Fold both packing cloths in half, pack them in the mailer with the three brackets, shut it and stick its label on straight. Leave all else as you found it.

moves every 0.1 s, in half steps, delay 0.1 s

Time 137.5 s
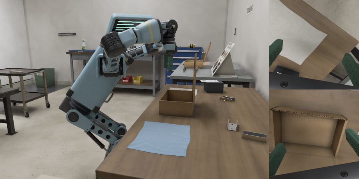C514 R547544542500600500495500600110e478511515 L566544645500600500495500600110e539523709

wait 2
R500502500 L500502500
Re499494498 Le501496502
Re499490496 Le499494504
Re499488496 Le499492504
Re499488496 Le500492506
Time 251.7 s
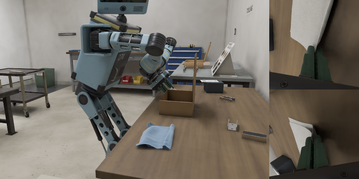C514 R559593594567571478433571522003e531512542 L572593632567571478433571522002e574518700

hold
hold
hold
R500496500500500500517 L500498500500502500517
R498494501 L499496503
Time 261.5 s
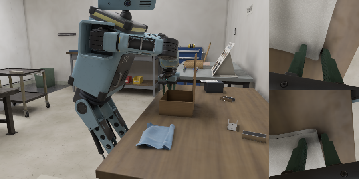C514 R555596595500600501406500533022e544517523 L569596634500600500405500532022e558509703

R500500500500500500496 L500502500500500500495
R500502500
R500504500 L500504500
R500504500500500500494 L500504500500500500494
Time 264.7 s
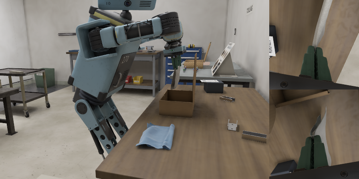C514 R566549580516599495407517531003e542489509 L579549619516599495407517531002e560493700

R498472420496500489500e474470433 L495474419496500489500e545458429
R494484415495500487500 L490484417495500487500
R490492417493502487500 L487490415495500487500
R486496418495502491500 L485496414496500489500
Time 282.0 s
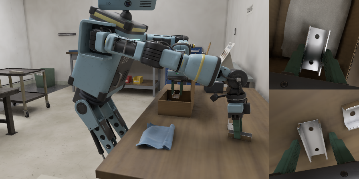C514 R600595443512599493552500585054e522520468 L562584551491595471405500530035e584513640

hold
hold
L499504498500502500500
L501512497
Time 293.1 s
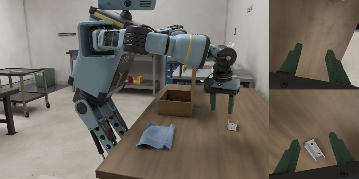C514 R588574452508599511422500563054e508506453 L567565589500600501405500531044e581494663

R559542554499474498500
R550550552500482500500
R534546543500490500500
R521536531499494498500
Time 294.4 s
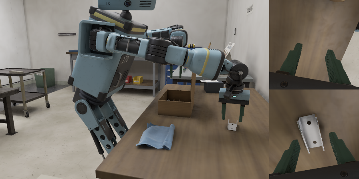C514 R604590468506599512410500544057e527517472 L567565589500600501405500531044e581494663

R504526501500500500495
R504526501
R503520501
R503514501
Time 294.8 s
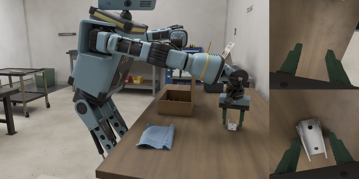C514 R605595468506599512410500544052e529521476 L567565589500600501405500531044e581494663

hold
hold
R500500500500502500500
hold
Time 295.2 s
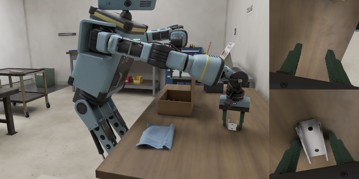C514 R605596468506599512410500544052e529522477 L567565589500600501405500531044e581494663

R500500500
R500500500500500500460
R500500500500500500460
R500500500500500500460
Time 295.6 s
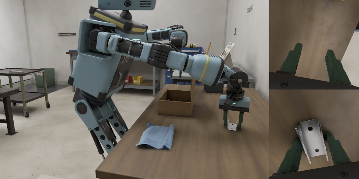C514 R605596468506599512411500545038e529522477 L567565589500600501405500531044e581494663

R499500498500500500490
R500500500500500500490
R500500500500500500490
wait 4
R496482495
R491462486500502500500
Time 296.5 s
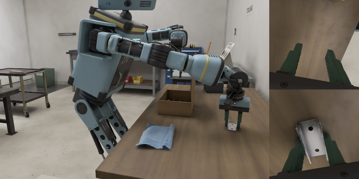C514 R605596468506599512411500545035e529522477 L567565589500600501405500531044e581494663

R481444475500504500500e473458452
R469438471500508500500e462452441
R457440462500516500500e447454434
R447450457501524502500e440462436
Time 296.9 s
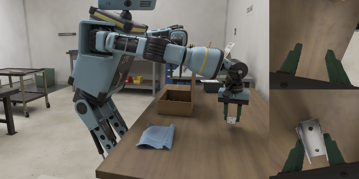C514 R601586463507599511412501548035e523514467 L567565589500600501405500531044e581494663

R442460455501526502500e433470441
R441466457502524499500e432474445
R437470460502524499500
R432472464500526500500
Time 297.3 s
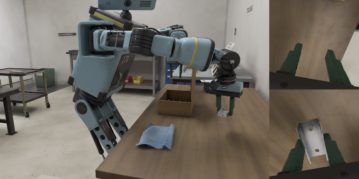C514 R589577454509599510422501563035e509507454 L567565589500600501405500531044e581494663

R429478472501528502500
R428482483501530502500
R430486501500530500500
R432492517500530500500
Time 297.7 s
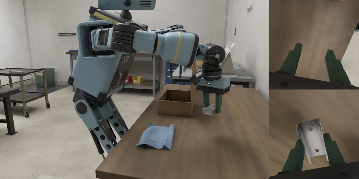C514 R574572448511599508437500578035e492503445 L567565589500600501405500531044e581494663

R430494531501532502500e434492481
R428494538501532502500e435490484
R430496541500532500500e434496487
R433496545502530499500e444500492
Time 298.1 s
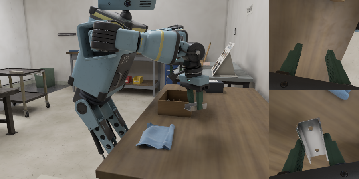C514 R559570454512599505457501591035e477502441 L567565589500600501405500531044e581494663

R438496547503532501500
R443498550501532502500
R456502549501532502500
R470500548500532500500
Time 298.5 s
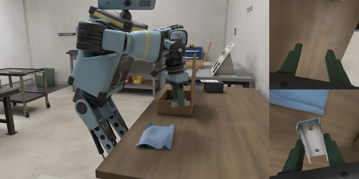C514 R545569464514599502480501598035e466502439 L567565589500600501405500531044e581494663

R488502557500530500500
R503502569500528500500
R512502576502524499500
R516502581502520499500e570488512
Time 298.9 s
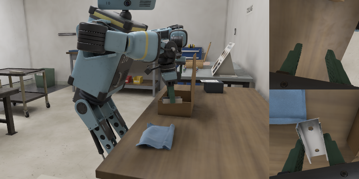C514 R542570477514599499503501600035e469502439 L567565589500600501405500531044e581494663

R516504581501518502500
R518502581500518500500
R518504581502518499500
R518508581502518499500
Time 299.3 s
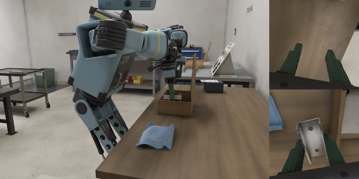C514 R546570494513599497517501599035e485501443 L567565589500600501405500531044e581494663

R521510578500518500500e583500537
R521520571500516500500e581502544
R516542558
R511562543
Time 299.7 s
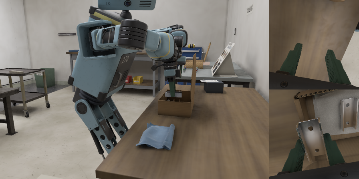C514 R550573511513599495530501595035e503501450 L567565589500600501405500531044e581494663

R507558527
R505542515
R503520508
hold
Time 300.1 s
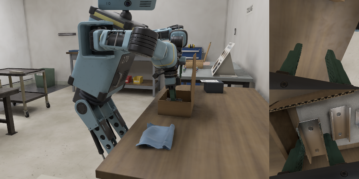C514 R552584518513599495531500595035e510508455 L567565589500600501405500531044e581494663

hold
R500500500
hold
R500508500
R500514500
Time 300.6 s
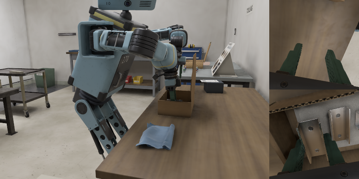C514 R552585518513599496531500595035e511508455 L567565589500600501405500531044e581494663

R500522500
R500528500
R500530500
R502528499e506510506
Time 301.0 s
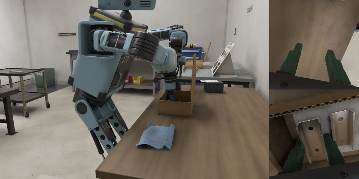C514 R552591518513599495531500595035e511511456 L567565589500600501405500531044e581494663

R500522500500502500500
R502514499
R500508500
hold
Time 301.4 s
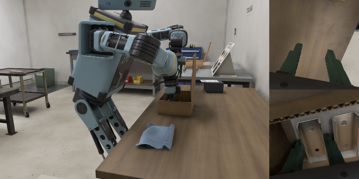C514 R552595518513599495531500595035e512513457 L567565589500600501405500531044e581494663

hold
R500500500500500500514
R500500500500500500507
hold
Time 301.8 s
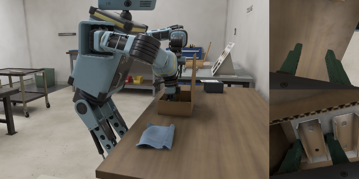C514 R552595518513599495531500595049e512514457 L567565589500600501405500531044e581494663

hold
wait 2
R498480501
R496458501500498500500
R496438501500494500500
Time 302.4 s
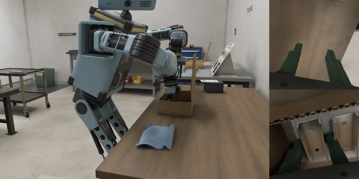C514 R552594518513599495531500595042e512513457 L567565589500600501405500531044e581494663

R496430499501486502500
R496430495501478504500e486454490
R499438490501472504500e484456491
R499452485499470504500
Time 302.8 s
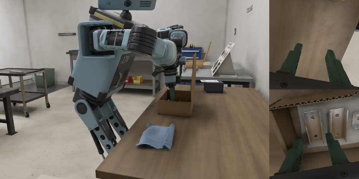C514 R551579518512599497522500598042e509505454 L567565589500600501405500531044e581494663

R497466484499470504503
R497474486499470504500
R497482486499468504500
R497486484498468505495
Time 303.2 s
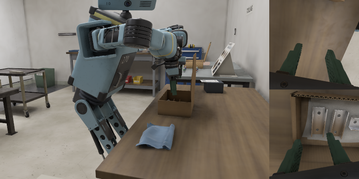C514 R551571515510600500499501600045e505499452 L567565589500600501405500531044e581494663

R496486482498470505494
R496486482499470504500
R494488483499470504500
R494492483498470505500
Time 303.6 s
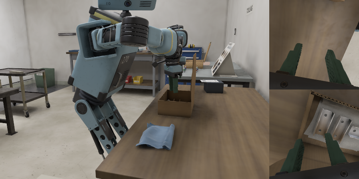C514 R550568511506600501476501597039e502498450 L567565589500600501405500531044e581494663

R496494482498470505500e490490495
R496494482499468503500
R494494483499468503497
R493496481498470505507
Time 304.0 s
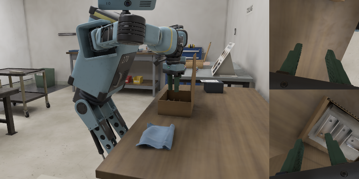C514 R549566508503600501454501589039e499497449 L567565589500600501405500531044e581494663

R495496480498472505500
R497498484499476503500
R499498490501484502500
R498498494501492502500
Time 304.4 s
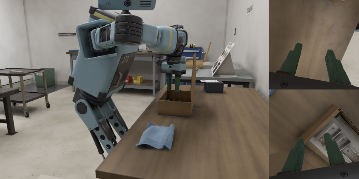C514 R548565504500600500436500577036e497497447 L567565589500600501405500531044e581494663

R499500498
hold
hold
B500499500
B499497500
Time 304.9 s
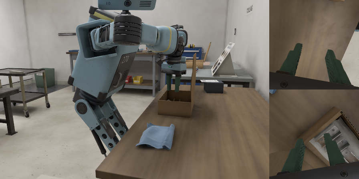C514 R547565503500600500433500575036e496497447 L567565589500600501405500531044e581494663

B498493500
B498489500
B497486500
B496483500
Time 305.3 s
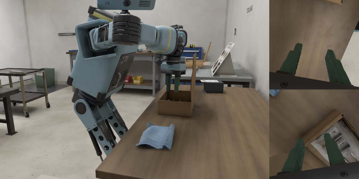C514 R546565501500600500433500575036e495497445 L566565587500600500405500531044e580494660

B495479500
B495476500
B494473500
B493471500
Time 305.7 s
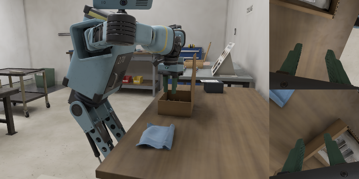C514 R541565493500600500433500575036e490497437 L561565579500600500405500531044e575494653

B493469500
B493467499
B492465499
B491463500
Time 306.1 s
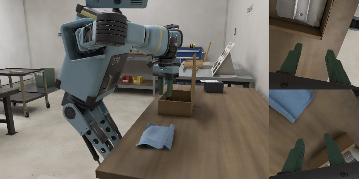C514 R534565482500600500434500575036e483497425 L554565567500600500405500531044e568494641

B491462500
B491461500
B491461500
B492461500
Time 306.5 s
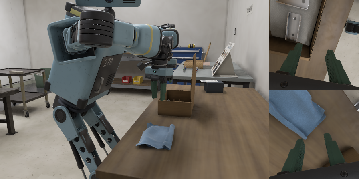C514 R525565467500600500434500575036e474497411 L545565552500600501405500531044e559494626

B492462500
B491462500
B491463500
B492464499
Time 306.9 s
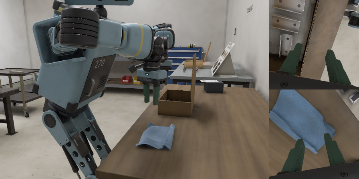C514 R517565452500600500434500575036e465497396 L537565538500600501405500531044e550494612

B492466499
B493468500
B493470500
B494472500
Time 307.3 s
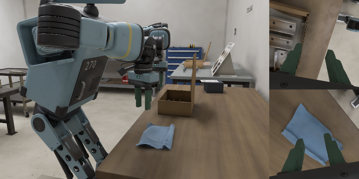C514 R508565439500600500434500575036e457497383 L529565524500600501405500531044e542494598

B494475500
B495478500
B496481500
B497485500
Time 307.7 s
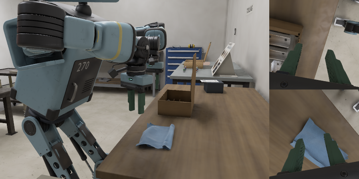C514 R502565429500600500434500575036e451497373 L522565515500600501405500531044e537494589

B497488500
B498492500
B499495500
hold
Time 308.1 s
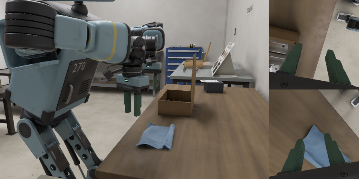C514 R499565424500600500434500575036e448497369 L520565510500600501405500531044e534494584

hold
hold
hold
hold
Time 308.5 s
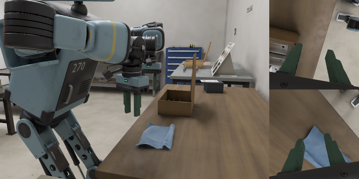C514 R499565424500600500434500575036e448497368 L520565510500600501405500531044e534494583

R507500502499496496500 L504500480499500496503
R515502505496490495500 L506500458497500492497
R524506509493486492500 L513502434497500491500
R531508510492482488503 L520506419495500487496
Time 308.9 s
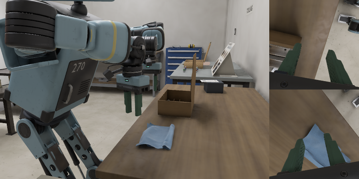C514 R501565425502600499431502572036e449497369 L520565505503600500405503531042e534494579

R536512511489478487500 L527512412495500485500
R537516510489476487495 L527516412494500483500e504504414
R539520510488476485500 L530522415493500481500e500504422
R541522509488476483500 L536526420493500481496
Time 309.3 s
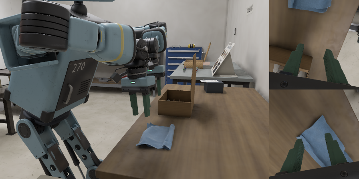C514 R508568427511599492421514560035e455497372 L525567487513599496406513531038e536495562

R547528507490474482500 L540530431493502479500
R548538504490474482500 L542538445493502479500
R550548504491476480500e522522515 L541548454492500477500
R550554504490478478503 L539556461492500477500
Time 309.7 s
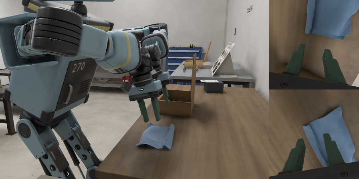C514 R518574428525596487414528543034e460500375 L533574472527596492409528531034e535499548

R539550501493482481500 L531550472493500481500
R525536500495488487495 L521538486495500487503
R513518500 L511520494
R504506501499498498500 L504508501499500498497
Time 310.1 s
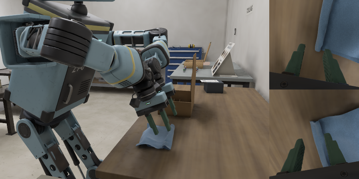C514 R527584428539591486414541529037e464506377 L539584465540591487414541529035e534505542

hold
hold
hold
hold
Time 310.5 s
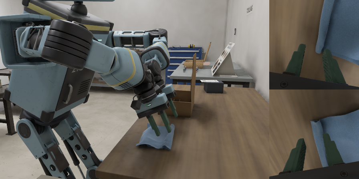C514 R527585428540591486414542528032e464507377 L540585465540591487414542529032e534506542

R499504498 L502506499
R501512496501500502503 L504512501501500502503
R504520492501500504500 L505520502501500504500
R506524492502500506500 L507524502499500504500
R504526494 L506528500499500504500
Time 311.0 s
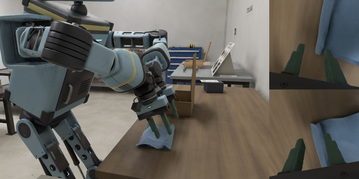C514 R528587427539591487413541529035e464508377 L541587465539591488413541529035e534507542

R506524498501500504500 L508526499501500504500
R506520498501500504500 L506520498501500504500
R504514499 L504514499
L499508498
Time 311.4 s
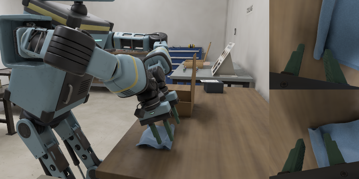C514 R529592426536593488412538529035e465510378 L542593465536592488412538529035e534511541

R500502500
L500500500
hold
R500500500501500502497 L501500502501500502496
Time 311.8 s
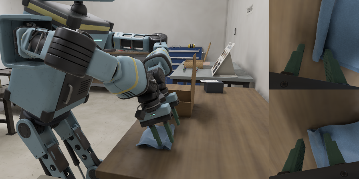C514 R529593426536593488412538529035e465511378 L542594465536592488412538529035e534511541

R500502500503500508500 L500502500503500508500
R501504502505500513493 L498504501505500513493
R496504501505500513500 L494506502505502515493
R492502501504500511493 L494504502504500511493
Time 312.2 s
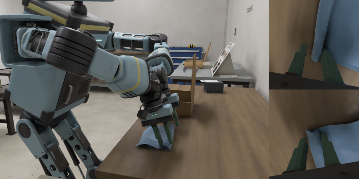C514 R529594427530595490410531530025e466511379 L542594465530595490410531530024e534512541

R492502501503500508500e503492503 L492502503503500508493
R492504503501500504493 L491502503501500504493
R492504503501500502500 L492502503501500502493
R491504503501500502496 L491504503501500502495
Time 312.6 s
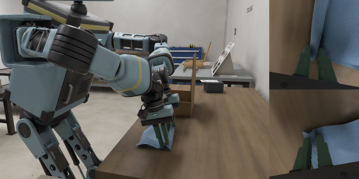C514 R527595427525596492408526530011e466509379 L540595466525596492409526531010e533512541

R492502503 L492502503500500500496
R492502503500500500497 L492502503
R492502503 L492500503500500500497
R494502500 L494500502
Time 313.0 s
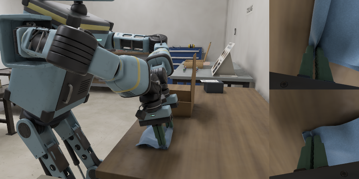C514 R525595428525597492408526530002e466510379 L539595466525597492408526531002e533513541

hold
R500500500500500500497
hold
hold
